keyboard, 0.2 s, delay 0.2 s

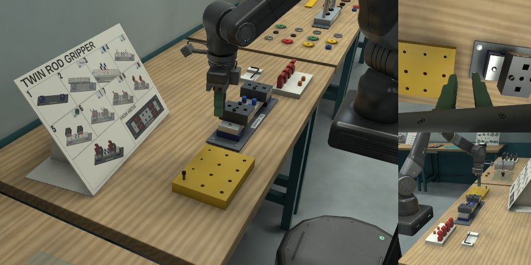R 59 487 886, 0 100 0, 26 0 97, 22. Base. Camera 616, 1 53 85, 100 -1 0

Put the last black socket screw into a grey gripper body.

> a26 f12 s49 q23
